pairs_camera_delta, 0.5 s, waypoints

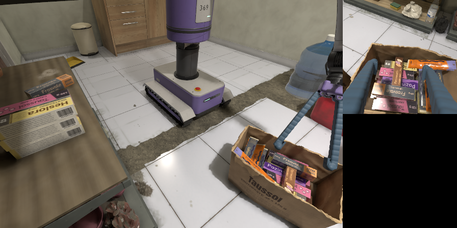R 534 168 682, -35 93 8, -83 -35 44, 150. Camera 825, -1 -78 -63

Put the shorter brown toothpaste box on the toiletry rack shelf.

position x=-11 y=+47 z=+16 rotation rx=-0.7 ry=+0.4 rz=+0.1 grip=-79
